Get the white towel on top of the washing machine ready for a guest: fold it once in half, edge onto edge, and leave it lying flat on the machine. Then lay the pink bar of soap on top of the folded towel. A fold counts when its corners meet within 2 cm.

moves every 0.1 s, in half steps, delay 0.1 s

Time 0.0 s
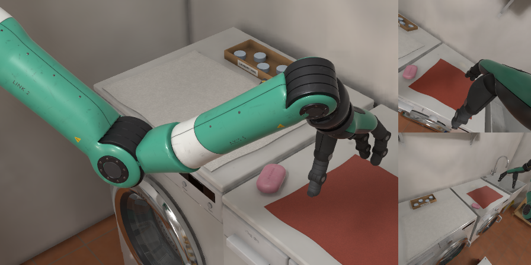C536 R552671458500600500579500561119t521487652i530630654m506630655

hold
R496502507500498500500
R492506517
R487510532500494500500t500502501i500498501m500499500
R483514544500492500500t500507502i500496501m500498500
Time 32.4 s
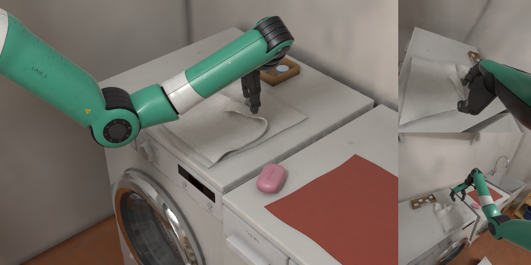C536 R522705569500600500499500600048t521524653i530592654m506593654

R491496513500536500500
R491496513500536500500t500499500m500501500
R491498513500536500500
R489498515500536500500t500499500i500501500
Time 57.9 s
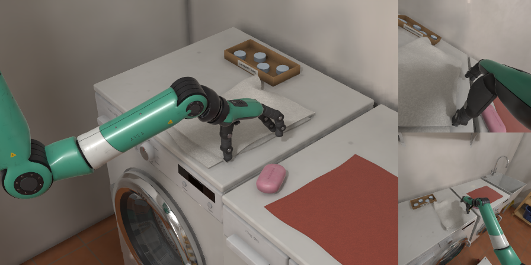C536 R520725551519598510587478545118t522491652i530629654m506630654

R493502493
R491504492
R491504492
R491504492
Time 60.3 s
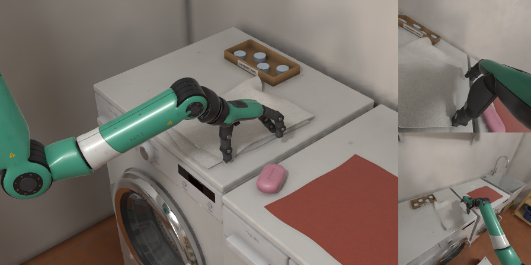C536 R520725550519598510587479545119t522490652i530629654m506630654

R510504507
R509500508
R506496505
R500490500t501506502i500496501m500495500
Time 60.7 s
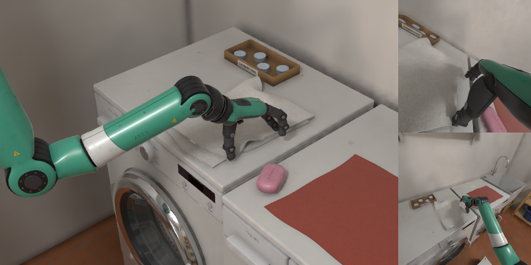C536 R522725552519598510587479545119t522490652i530629654m506630654

R496480493
R493474488501498499500t500508503m500498500
R488472483503490497500t499504501i500497499m500495500
R487472482503484494500t499502499i500497498m500495500
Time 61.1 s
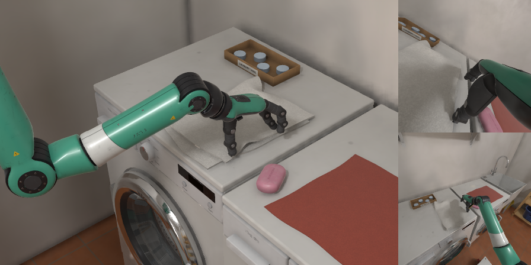C536 R521722551520597511586478545106t522497654i530621656m506626654

R491482489503488494500t499499499i500499499m500495500
Rt500499499i500500499m500496500
Rt500504500i500498500
Rt500500499i500499500
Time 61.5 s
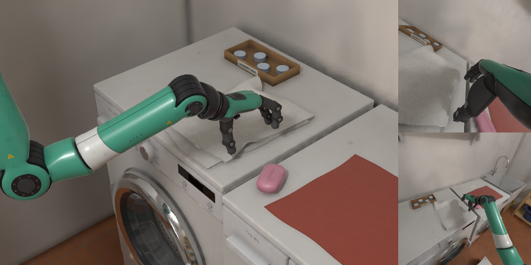C536 R520718549522596514582474552100t522498653i530618655m506619654

R501500501499498501500t500499500m500499500
R503500503499494501500
R504500501500490500500t500499500
R504502507499482501500
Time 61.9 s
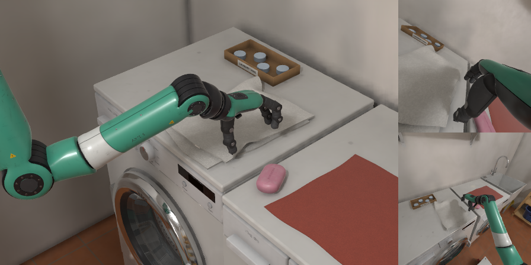C536 R520718549521597514580474554099t521498653i530618655m506618654

R507504512499474501500
R508502515499470501500
R506502514499468504500
R505500515499468504500
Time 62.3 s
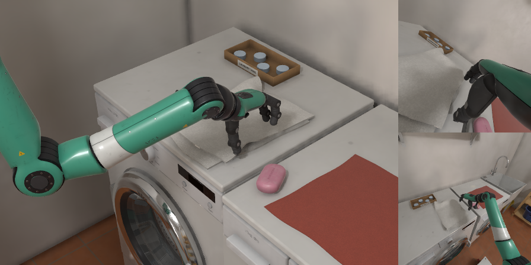C536 R521718552517597517568476570099t521498653i530618655m506618654

R505502515499470501500
R503502514499470501500
R503502514499470501500
R500502514499468501500
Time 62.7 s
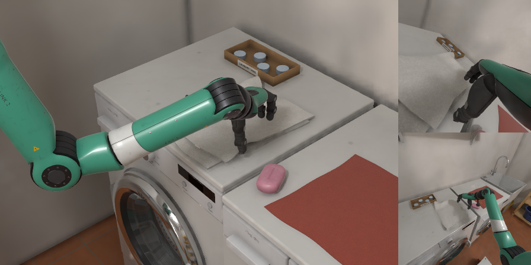C536 R522719555512598519549478584099t521498653i530618655m506618654

R499504513497468503500
R499506513497470503500
R498506514499470501500
R496508516499468501500
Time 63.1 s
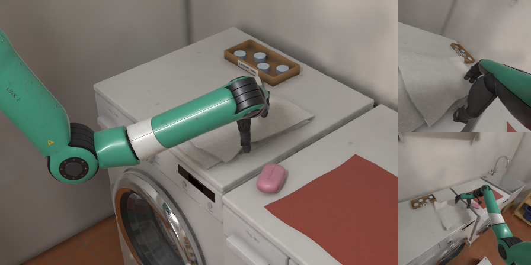C536 R521720558506598519528480594099t521498653i530618655m506618654

R495510517499470501500
R493512516499470501500
R492512514499470501500
R495514514497470500500
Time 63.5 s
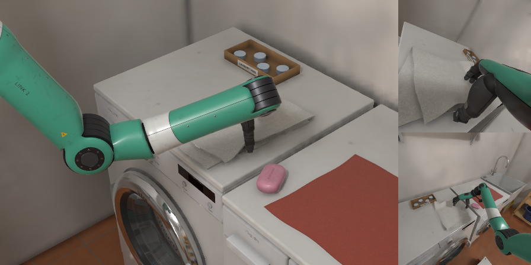C536 R520723562501598519504481598099t521498653i530618655m506618654

R495516514497472500500
R493512510499480501500
R495506506499486501500
R497502503
